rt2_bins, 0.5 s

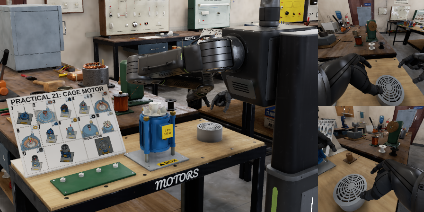R 496 -215 885, -16 60 -78, 97 25 0, 38, tips 13 5 105, 13 75 106, 6 37 63, -8 34 56, -18 32 51. L 462 -76 939, 15 -59 -79, -97 -25 0, 40, tips 13 -3 105, 13 -74 106, 5 -37 62, -9 -33 55, -18 -33 50. Base. Camera -845 1056 1412, 79 -55 -27, -57 -82 -1

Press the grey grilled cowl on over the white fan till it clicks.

0 128 128 103 128 128 128 179 128 134 128 128 123 128 128 128 125 128 128 126 129 129 126 127 128 75 128 128 128 142 128 128 127 128 130 128 128 128 129 128 127 128 128 128 128 128 128 128
